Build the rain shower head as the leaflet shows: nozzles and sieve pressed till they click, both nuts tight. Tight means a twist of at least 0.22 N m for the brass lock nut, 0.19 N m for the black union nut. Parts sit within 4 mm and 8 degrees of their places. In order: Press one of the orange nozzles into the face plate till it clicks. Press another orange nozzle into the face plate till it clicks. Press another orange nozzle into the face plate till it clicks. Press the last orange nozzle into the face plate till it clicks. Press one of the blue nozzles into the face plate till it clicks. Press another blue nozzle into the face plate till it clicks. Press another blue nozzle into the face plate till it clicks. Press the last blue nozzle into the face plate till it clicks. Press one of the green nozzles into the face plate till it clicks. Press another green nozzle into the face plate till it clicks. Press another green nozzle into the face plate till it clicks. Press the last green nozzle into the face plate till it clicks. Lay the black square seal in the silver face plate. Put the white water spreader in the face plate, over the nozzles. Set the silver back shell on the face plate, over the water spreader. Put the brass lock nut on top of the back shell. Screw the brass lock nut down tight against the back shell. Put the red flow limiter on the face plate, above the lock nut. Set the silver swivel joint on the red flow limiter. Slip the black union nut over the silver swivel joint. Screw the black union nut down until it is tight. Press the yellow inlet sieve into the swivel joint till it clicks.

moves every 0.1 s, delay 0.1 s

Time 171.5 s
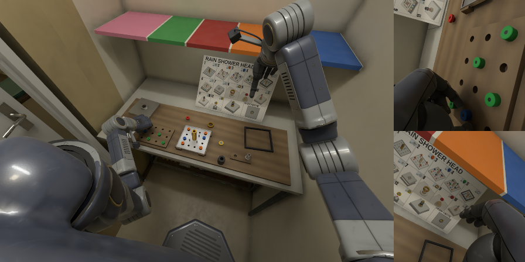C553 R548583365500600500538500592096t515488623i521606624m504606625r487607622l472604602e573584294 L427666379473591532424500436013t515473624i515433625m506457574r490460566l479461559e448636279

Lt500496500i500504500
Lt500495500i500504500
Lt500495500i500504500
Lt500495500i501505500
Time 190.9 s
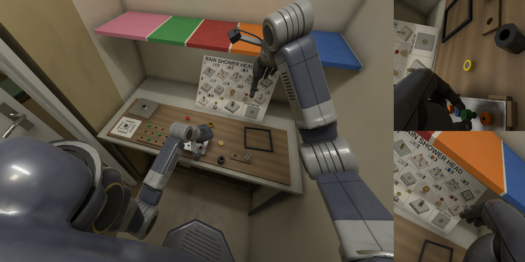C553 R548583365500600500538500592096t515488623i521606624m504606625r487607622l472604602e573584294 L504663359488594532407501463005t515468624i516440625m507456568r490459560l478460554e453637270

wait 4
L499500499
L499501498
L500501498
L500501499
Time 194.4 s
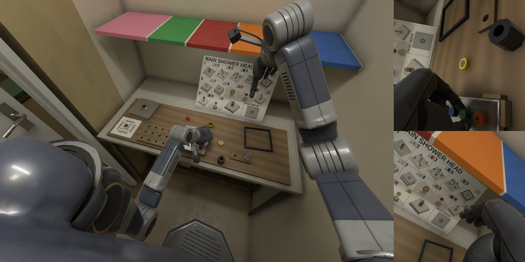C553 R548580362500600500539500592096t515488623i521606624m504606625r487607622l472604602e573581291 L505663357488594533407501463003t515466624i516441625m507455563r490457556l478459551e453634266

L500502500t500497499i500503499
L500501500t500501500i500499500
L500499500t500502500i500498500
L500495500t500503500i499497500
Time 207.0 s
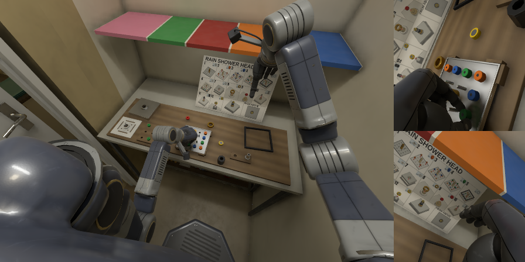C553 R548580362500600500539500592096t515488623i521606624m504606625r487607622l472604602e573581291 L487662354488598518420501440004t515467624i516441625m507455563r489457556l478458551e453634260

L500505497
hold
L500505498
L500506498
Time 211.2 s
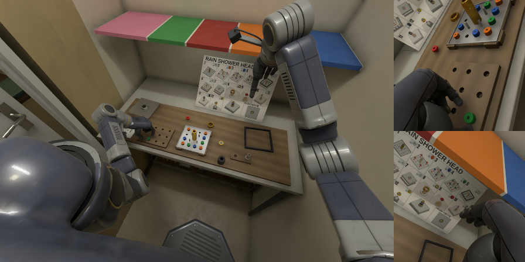C553 R548583365500600500538500592096t515488623i521606624m504606625r487607622l472604602e573584294 L434663366500600500413500450018t515476624i515430626m507456574r490460566l478461559e444632292

L500504499
L500504498
L500504498
L501503499
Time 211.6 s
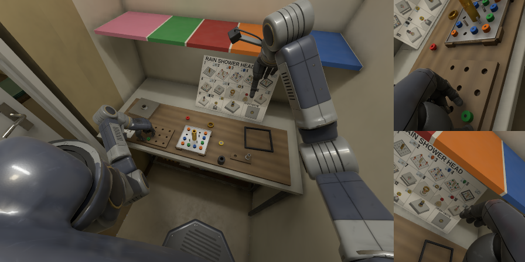C553 R548583365500600500538500592096t515488623i521606624m504606625r487607622l472604602e573584294 L434665366500600500413500450018t515476624i515430626m507456574r490460566l478461559e444632292

L501502499
L500501499
L500501499
hold
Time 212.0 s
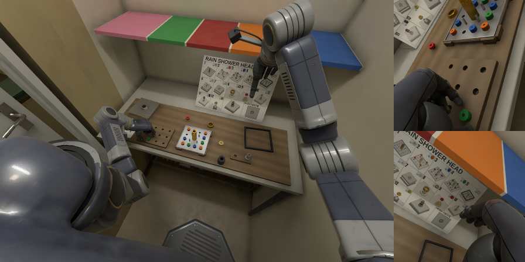C553 R548583365500600500538500592096t515488623i521606624m504606625r487607622l472604602e573584294 L434667367500600500413500450018t515476624i515430626m507456574r490460566l478461559e444632292

L500501499
hold
L500499499
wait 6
Lt500494500i500505500
L501499498
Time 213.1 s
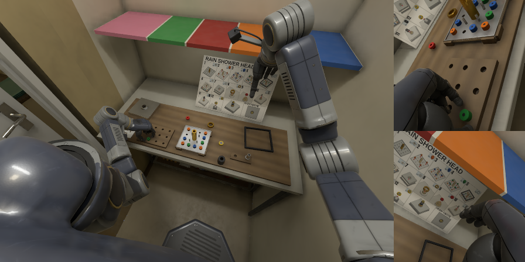C553 R548583365500600500538500592096t515488623i521606624m504606625r487607622l472604602e573584294 L434667367500600500413500450018t515476624i515430625m507456574r490460566l478461559e444632292

Li500506500
Lt500496500i500506500
Lt500496500i500506500
Li501506500
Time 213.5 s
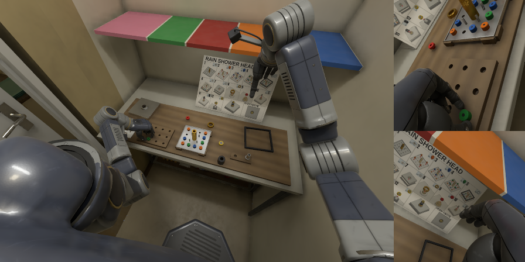C553 R548583365500600500538500592096t515488623i521606624m504606625r487607622l472604602e573584294 L434667366500600500413500450008t515470624i515437626m507456574r490460566l478461559e445632291

Lt500496500i501507500
Lt501498499i501505498
Lt501493498i501508497m500500498r500500498l500499498
Lt501489497i501510496m500500497r500500497l501500497
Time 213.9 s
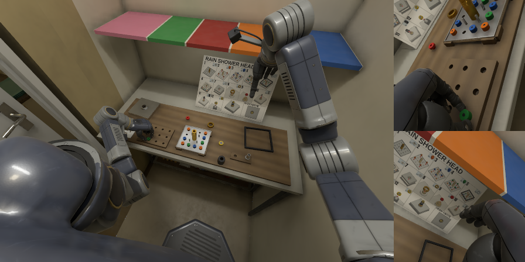C553 R548583365500600500538500592096t515488623i521606624m504606625r487607622l472604602e573584294 L434667367500600500413500450005t515469625i516440626m507456574r490460566l478461559e444632292

Lt501489497i501509497m500500497l501499497
Lt501492498i501506498m500500497r500500497l501499497
Lt500495499i500504499m500500497r500500497
Lm500500497l500499498
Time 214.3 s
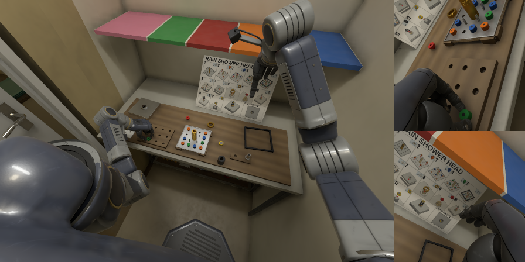C553 R548583365500600500538500592096t515488623i521606624m504606625r487607622l472604602e573584294 L434667366500600500413500450004t515468624i516440625m507456570r490460562l479460556e445632291

Lm500500497r500499498
Li501505499
hold
hold
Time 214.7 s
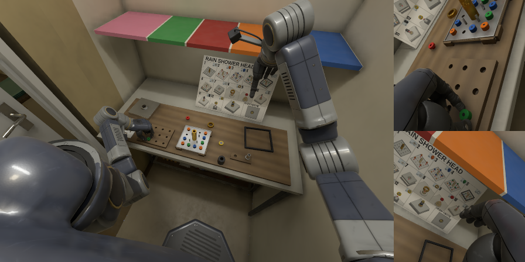C553 R548583365500600500538500592096t515488623i521606624m504606625r487607622l472604602e573584294 L434667366500600500413500450005t515468625i516440626m507456567r490459560l479459554e445632292

L500497499
L500495499
L500493499
L501491498
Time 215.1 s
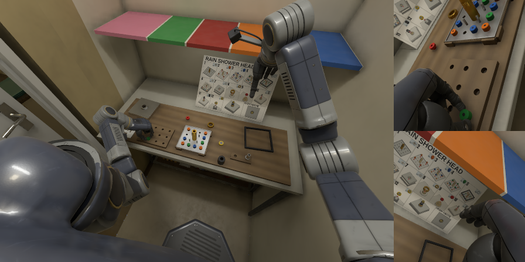C553 R548583365500600500538500592096t515488623i521606624m504606625r487607622l472604602e573584294 L434665367500600500413500450005t515468625i516440626m507456567r490459560l479459554e444632292

L502485499
L505481500
L516484501
L529490503
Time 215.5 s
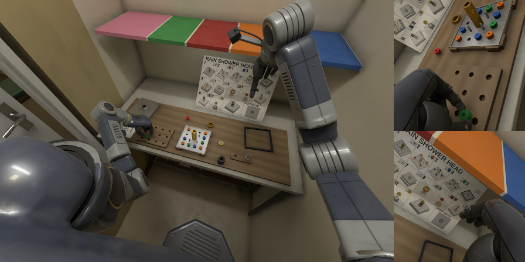C553 R548583365500600500538500592096t515488623i521606624m504606625r487607622l472604602e573584294 L435659367500600500414500450005t515468625i516440626m507456567r490459560l479459554e444632293

L537495505
L539497506
L539499506
L538501505
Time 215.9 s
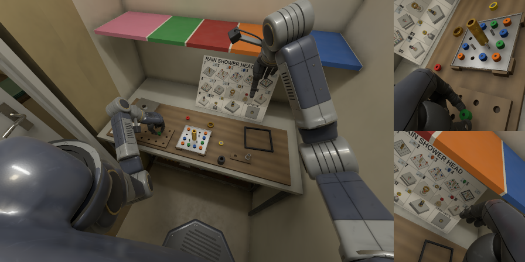C553 R548583365500600500538500592096t515488623i521606624m504606625r487607622l472604602e573584294 L451657370500600500413500450005t515468625i516440626m507456567r490459560l479459554e448633292

L537501505
L537500505
L537500504t501495498m500500501r500500501
L537499504
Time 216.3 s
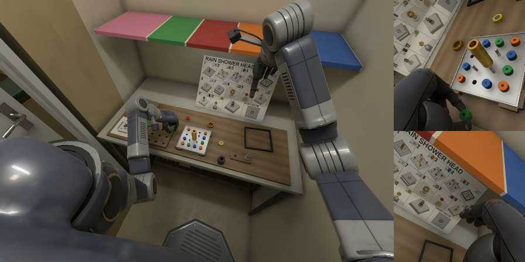C553 R548583365500600500538500592096t515488623i521606624m504606625r487607622l472604602e573584294 L468658372500600500413500450005t515468625i516440626m507456567r490459560l479459554e451633291

L535500505
L532502507
L521509505
L510513501
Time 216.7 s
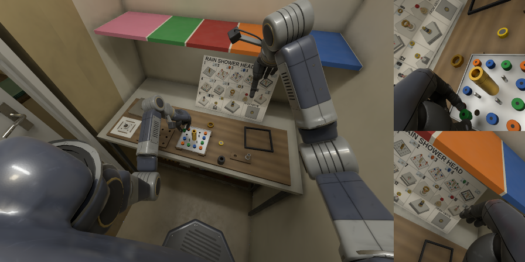C553 R548583365500600500538500592096t515488623i521606624m504606625r487607622l472604602e573584294 L482659375500600500413500450004t515468624i516440626m507456568r490459561l479459554e454632293

L503510499t501495499
hold
hold
hold
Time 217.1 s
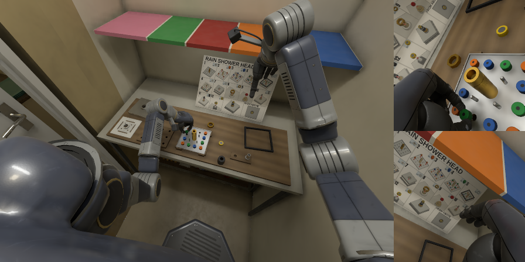C553 R548583365500600500538500592096t515488623i521606624m504606625r487607622l472604602e573584294 L483663376500600500413500450005t515468624i516440626m507456568r490459561l479459554e455633292

L500499497
L500500496
L500500496
L500500497
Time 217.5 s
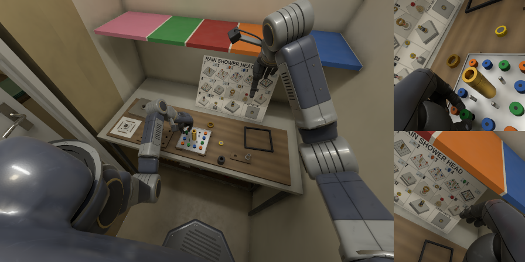C553 R548583365500600500538500592096t515488623i521606624m504606625r487607622l472604602e573584294 L483663375500600500413500450005t515468624i516440626m507456568r490459561l479459554e455633291

hold
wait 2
L501500498
L501500497
L501500497
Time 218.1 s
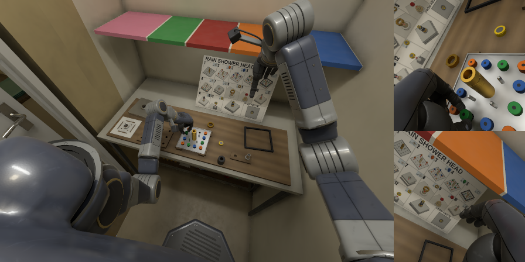C553 R548583365500600500538500592096t515488623i521606624m504606625r487607622l472604602e573584294 L483663374500600500413500450005t515468624i516440626m507456568r490459561l479459554e455633291

L501500498
L501501499
hold
L500501499
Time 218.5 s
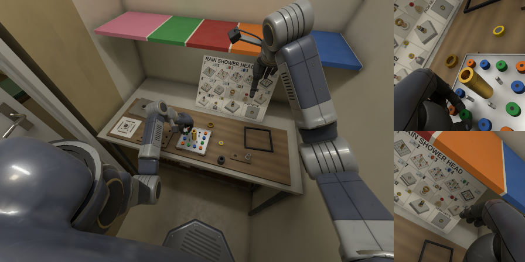C553 R548583365500600500538500592096t515488623i521606624m504606625r487607622l472604602e573584294 L484664374500600500413500450004t515468624i516440626m507456568r490459561l479459554e455633290

L500501499
L500502499
L500502498
L500502498i501506498r500499499
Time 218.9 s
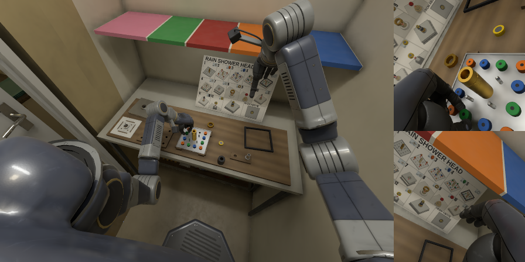C553 R548583365500600500538500592096t515488623i521606624m504606625r487607622l472604602e573584294 L484664374500600500413500450004t515468624i516440626m507456568r490459561l479459554e455633290

L500499499t501494499i501507498m500500499
Lt501493499m500500498r500499498l500500499
hold
Lt501493498m500500498r500499498l500500499
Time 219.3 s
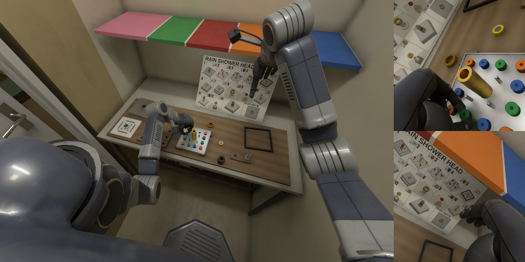C553 R548583365500600500538500592096t515488623i521606624m504606625r487607622l472604602e573584294 L484664374500600500413500450004t516468624i516440626m507456567r490458560l479459554e455633290

hold
hold
Lt500496499i500505498
Lm499500501r500501501l500500501
L500500499
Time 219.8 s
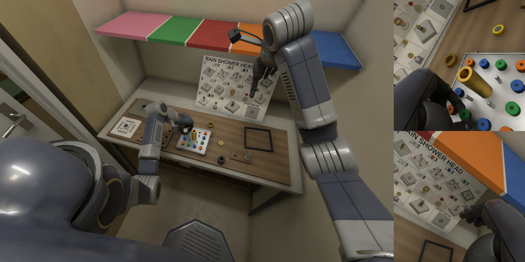C553 R548583365500600500538500592096t515488623i521606624m504606625r487607622l472604602e573584294 L484664374500600500413500450004t515468624i516440626m507456565r490457558l478459553e455633290

L500500500m500500502r500501502
hold
hold
L500500499t501494498i501506498l501500501
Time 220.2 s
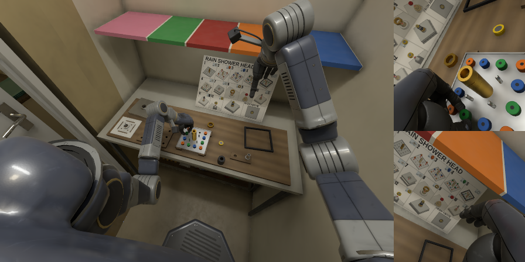C553 R548583365500600500538500592096t515488623i521606624m504606625r487607622l472604602e573584294 L484665374500600500413500450005t515468624i516440625m507456567r490459560l478459554e455633291

L500502499t501491498i501508498m500500499r500499499l501500499
L500503499i501509498m500500497r500499498
L500504498t501490497i501510497r500499497l500499498
L500505498t501488496i502512496m500499497l500499498
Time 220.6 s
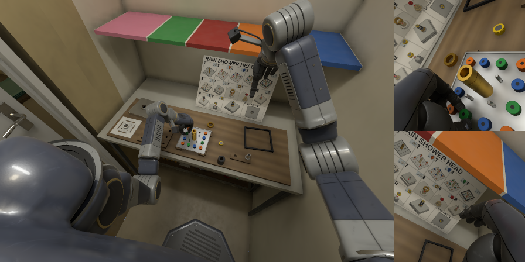C553 R548583365500600500538500592096t515488623i521606624m504606625r487607622l472604602e573584294 L484665375500600500413500450004t515467624i516441626m507456565r490458559l479459553e455633291

Lt501486495i502514495r499499498
L500504498t502484495i503515494
L500505498t502483494i503517493
Lt502481494i503519493
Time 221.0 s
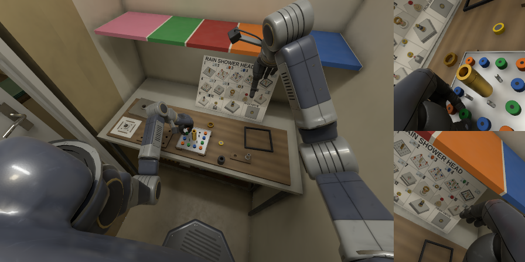C553 R548583365500600500538500592096t515488623i521606624m504606625r487607622l472604602e573584294 L484665375500600500414500450004t515467624i516441625m507455563r490457556l478458551e455633290

L500505498t502481493
L500505498
hold
L500505497
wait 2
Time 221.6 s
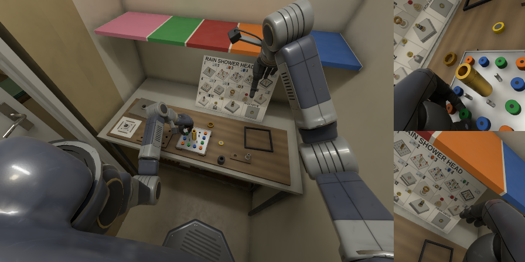C553 R548580362500600500539500592096t515488623i521606624m504606625r487607622l472604602e573581291 L484663372500600501413501450003t515467624i516441625m507455563r490457556l478458551e455630287

L500501499t501490497i502510497
Lt500500501i500501500
L501500499t500502500i500499500
L500498498t500502500i500497500
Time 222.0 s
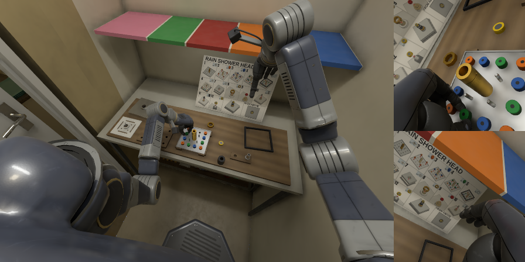C553 R548583365500600500538500592096t515488623i521606624m504606625r487607622l472604602e573584294 L484666375500600500414500450005t515469624i516441626m507455563r490457556l478458551e455633290

L500495498t500503499i499496499
L500492498i499497500
L501491498t500501500i499497500m500500501r500500501
L501493498i500497500m500499503r500500503l500502504
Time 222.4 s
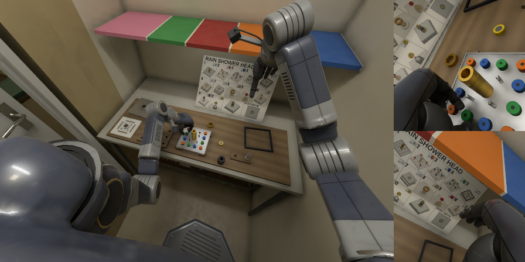C553 R548583365500600500538500592096t515488623i521606624m504606625r487607622l472604602e573584294 L484664374500600500413500450010t515471624i515436625m507455563r490457556l478458551e455633290

L501496499t500500501m500501507r500502506l500501503
Lm500501504r500501503l501503504
Lt500501500m499501506r501503504l501501504
Lm499501505r500502504l501501504
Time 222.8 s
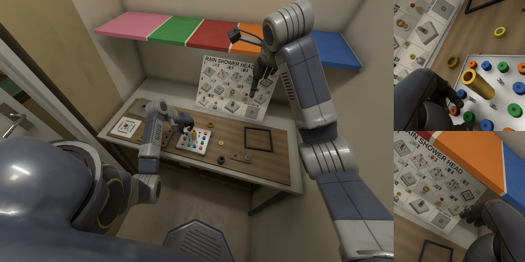C553 R548583365500600500538500592096t515488623i521606624m504606625r487607622l472604602e573584294 L484663374500600500413500450011t515472625i515434625m507456569r490459561l479461555e455633291

Lt500495500i500503500m499501505r500501504l500500504
L499499499t500495500i500504500m500500503l500500502
Li500504500
L499499499t500496500i500504500
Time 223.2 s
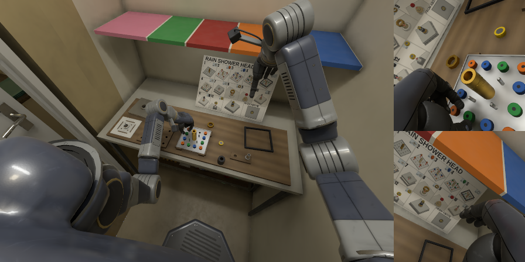C553 R548583365500600500538500592096t515488623i521606624m504606625r487607622l472604602e573584294 L484663374500600500413500450007t515469624i515436625m506457574r490460565l479461560e455633291

L499499499t500496500i500504500
Lt500496500i500504500
Lt500496500i501505500
L500499499t500496500i501505500
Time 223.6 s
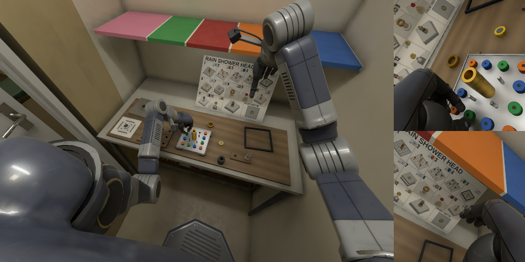C553 R548583365500600500538500592096t515488623i521606624m504606625r487607622l472604602e573584294 L483662374500600500413500450000t515464624i516441625m506456574r490460566l479461560e455633291

Lt500496500i501505500
L500499499t500496500i500505500
Lt500498500
Lt500494498i501506498m500500499l500500499
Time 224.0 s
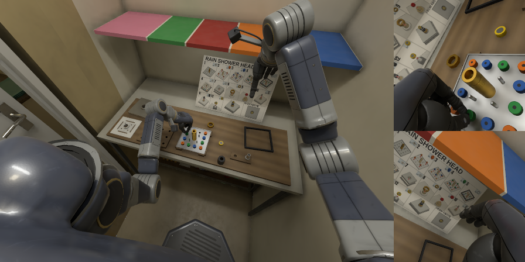C553 R548583365500600500538500592096t515488623i521606624m504606625r487607622l472604602e573584294 L483662375500600500413500450000t515460625i516446626m506456574r490460566l479461560e455633291

Lt501487495i502513495m500500497r500500497l501500498
Lt502481493i504518493l501500497
Li503517493m500500497r500500497
L500501499m500500497r500500497l501500497
Li503517492m500500497r500500497
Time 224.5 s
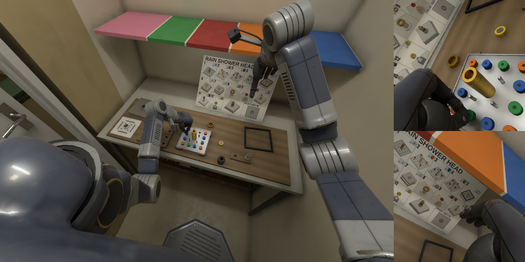C553 R548583365500600500538500592096t515488623i521606624m504606625r487607622l472604602e573584294 L483662375500600500413500450000t515457624i516448626m506456571r490460563l479461557e455633291

L501502498t502483493i502517492m500500497r500500497l500499498
Lm500500497r500499497l500500498
L500499499m500500497l500500498
Lm500500497r500499498l500499498
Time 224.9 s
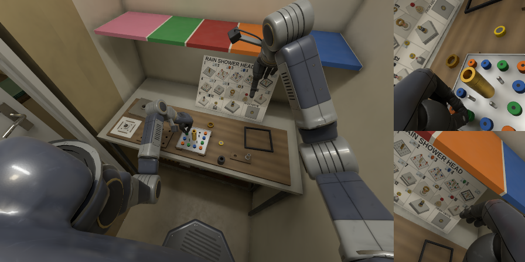C553 R548583365500600500538500592096t515488623i521606624m504606625r487607622l472604602e573584294 L483663374500600500413500450000t514457624i517448625m506456568r490460560l479461554e455633291

Lm500500497r500499498
Lm500499498l500499499
Lm500499498r500499499l500499499
Lr499499499l500499499
